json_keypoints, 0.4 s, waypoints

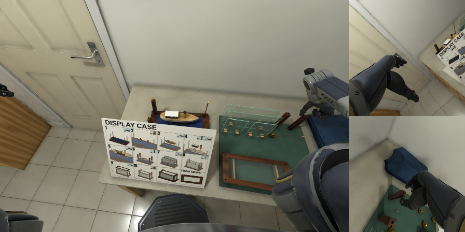R 405 -686 949, 0 0 -100, -30 -95 0, 20, tips 15 22 125, 15 71 125, 6 44 74, -10 40 66, -21 39 59. L 381 406 1232, 18 -11 -98, -85 49 -21, 96, tips 15 12 123, 21 -106 124, 4 -106 125, -13 -107 122, -28 -104 102. Base. Head -9 56. Camera 102 -11 1540, 54 -8 -83, -15 -99 0
{"right": {"points": [405.2, -686.4, 1068.9, 410.7, -667.0, 948.9, 398.5, -705.4, 948.9], "thumb": [15.2, 22.0, 124.7], "index": [15.3, 71.0, 125.2], "middle": [6.1, 43.6, 74.2], "ring": [-9.8, 40.5, 66.1], "little": [-21.2, 39.5, 59.3]}, "left": {"points": [359.5, 418.4, 1349.2, 332.2, 434.1, 1219.7, 430.3, 377.2, 1244.0], "thumb": [15.0, 12.0, 123.1], "index": [21.1, -105.7, 124.2], "middle": [4.0, -106.2, 125.3], "ring": [-12.5, -106.9, 121.5], "little": [-28.1, -104.4, 102.2]}, "base": [0.0, 0.0, 0.000], "head": [-0.149, 0.986]}

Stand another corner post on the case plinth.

{"right": {"points": [404.5, -685.7, 1049.5, 410.6, -667.4, 929.4, 398.8, -705.9, 929.7], "thumb": [15.3, 22.0, 124.7], "index": [15.2, 71.1, 125.1], "middle": [5.9, 43.1, 73.7], "little": [-20.9, 39.5, 58.8]}, "left": {"points": [359.7, 418.3, 1349.2, 332.4, 433.9, 1219.6, 430.5, 377.0, 1244.0]}, "base": [0.1, -0.2, 0.001]}
